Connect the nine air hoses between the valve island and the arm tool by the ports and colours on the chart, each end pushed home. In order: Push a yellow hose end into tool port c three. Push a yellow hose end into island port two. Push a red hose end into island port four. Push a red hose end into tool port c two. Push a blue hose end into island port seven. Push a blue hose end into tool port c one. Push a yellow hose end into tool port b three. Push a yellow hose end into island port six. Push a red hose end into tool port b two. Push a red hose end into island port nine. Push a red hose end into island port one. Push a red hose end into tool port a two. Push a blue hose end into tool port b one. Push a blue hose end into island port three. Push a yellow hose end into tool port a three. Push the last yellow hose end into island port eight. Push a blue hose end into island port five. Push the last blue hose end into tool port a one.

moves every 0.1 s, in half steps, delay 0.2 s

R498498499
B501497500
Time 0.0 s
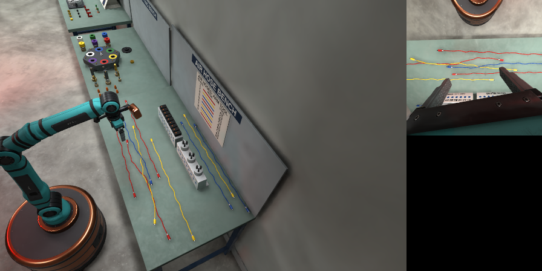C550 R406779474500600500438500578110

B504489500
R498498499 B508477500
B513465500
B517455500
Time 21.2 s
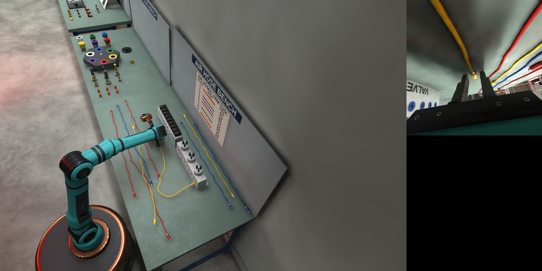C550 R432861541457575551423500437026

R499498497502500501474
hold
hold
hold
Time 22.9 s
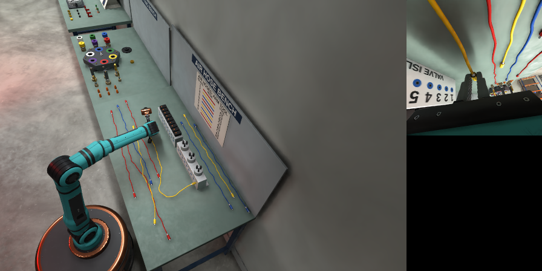C550 R431848545482575564404500473013

R498476527503554499500
R500480528503552499500
R499482530501552498500
R501484531500552500500
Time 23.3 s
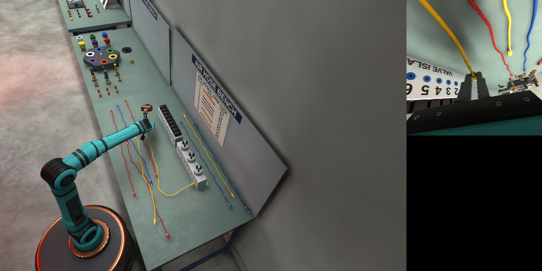C550 R431844549501574567400500502013

R503488532500554500500
R504492533500554500500
R507496532501554498500
R509500533501554498500
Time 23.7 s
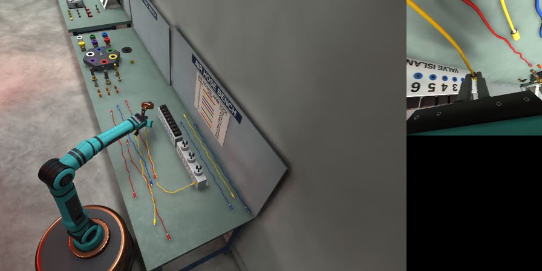C550 R431842555521575563406499533013

R512502532501554498500
R513504530501554498500
R514508529501554498500
R515508527501554498500
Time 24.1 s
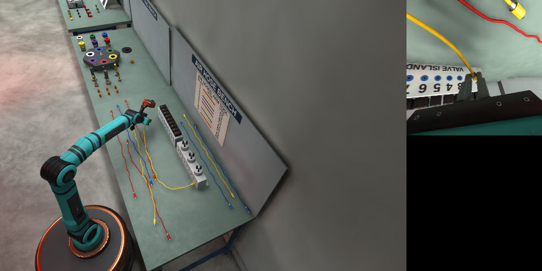C550 R433843560537575555417500555013

R517510523501554498500
R518512524501554498500
R519512523501548498500
R522516522500542500500
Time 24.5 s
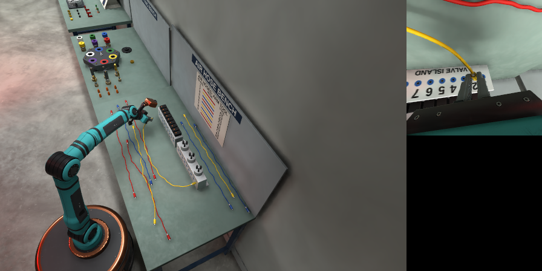C550 R435845564551574543436500576013

R528518523500528500500
R531522522
R530520520
R524516514
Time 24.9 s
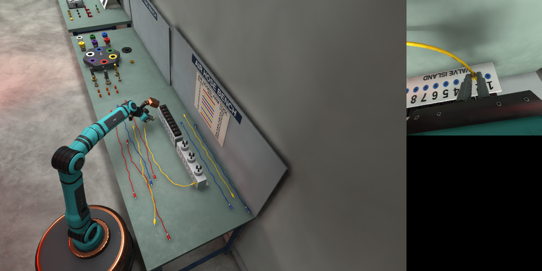C550 R439848568559574531453500588013

R517508507
R510504503
R504500500
R503498499
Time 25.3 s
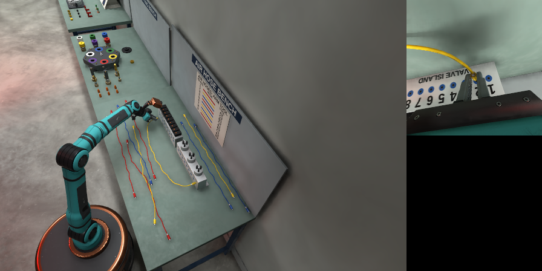C550 R443851571559574530454500589013

hold
hold
hold
hold
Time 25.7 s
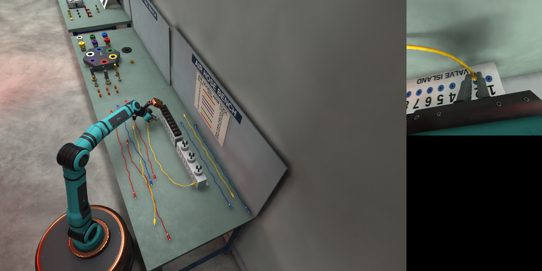C550 R443851571559574531454500589013

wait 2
R501496498500502500500
R504496500
R508496502
R511496504
R512496503
R512496503
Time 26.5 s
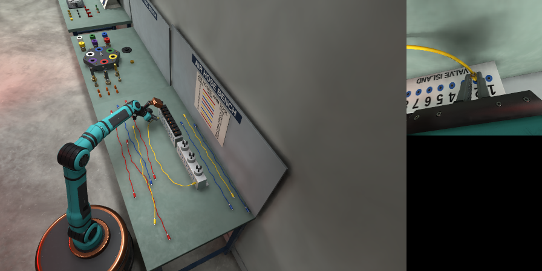C550 R444851572560574530455500589013

R512496503
R511494504
R511494504
R513496505
